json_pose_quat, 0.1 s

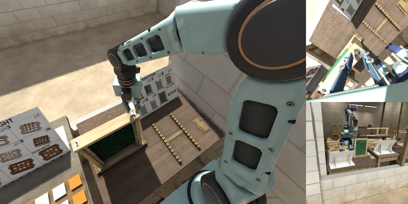R 457 63 430, 1 0 -100, -58 -81 0, 30. Base. Camera 112 182 948, 50 -34 -79, -54 -84 1
{"arm": {"position": [0.457, 0.063, 0.430], "rotation": [0.000, -0.952, 0.306, -0.005], "gripper": 0.030}, "base": [0.000, 0.000, 0.000]}

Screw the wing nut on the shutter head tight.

{"arm": {"position": [0.458, 0.064, 0.423], "rotation": [0.000, -0.952, 0.306, -0.006]}}
